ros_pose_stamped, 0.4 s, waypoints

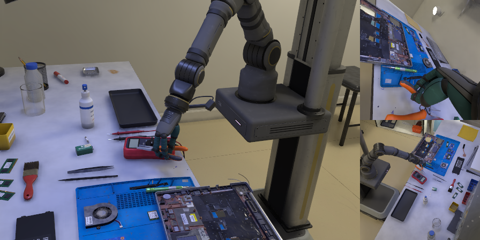R 469 296 60, 0 0 -100, 80 60 0, 7, tips 13 28 104, 19 47 106, 3 48 105. Camera 685 1062 552, -28 -85 -44, -96 29 4
pose: {position: {x: 0.4694, y: 0.2956, z: 0.0601}, orientation: {x: 0.445, y: 0.895, z: -0.001, w: 0.001}}
gripper: {position: 0.0070}
thumb: {thumb_x: 0.0128, thumb_y: 0.0280, thumb_z: 0.1042}
index: {index_x: 0.0187, index_y: 0.0474, index_z: 0.1055}
middle: {middle_x: 0.0034, middle_y: 0.0477, middle_z: 0.1053}

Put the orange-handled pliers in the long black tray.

pose: {position: {x: 0.4711, y: 0.2857, z: 0.0840}, orientation: {x: 0.469, y: 0.883, z: -0.001, w: 0.001}}
gripper: {position: 0.0000}
thumb: {thumb_x: 0.0148, thumb_y: 0.0488, thumb_z: 0.0958}
index: {index_x: 0.0170, index_y: 0.0346, index_z: 0.1003}
middle: {middle_x: 0.0038, middle_y: 0.0397, middle_z: 0.1013}
